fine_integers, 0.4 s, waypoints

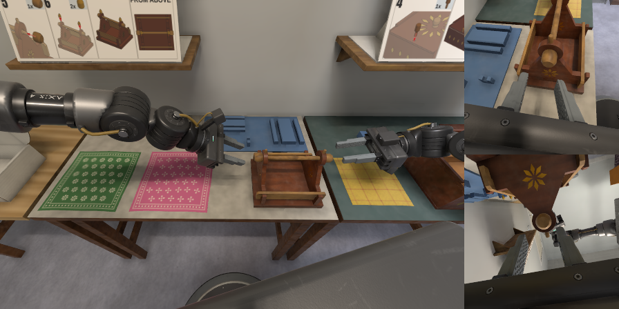R 371 -409 155, 27 94 -22, -96 27 0, 43. L 445 -128 148, -3 -79 -62, -94 23 -24, 40. Base. Head -15 50. Camera 125 -21 548, 62 -17 -77, -26 -97 0
37076,-40870,15497,-11410,15082,9117,4305,44493,-12817,14815,13891,-19908,9434,4039,0,0,0,-2620,8725

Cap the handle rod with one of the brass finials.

39036,-40383,20575,-12377,16886,7956,3322,47098,-6086,14950,16303,-18639,8979,3936,0,1,0,-2609,8713
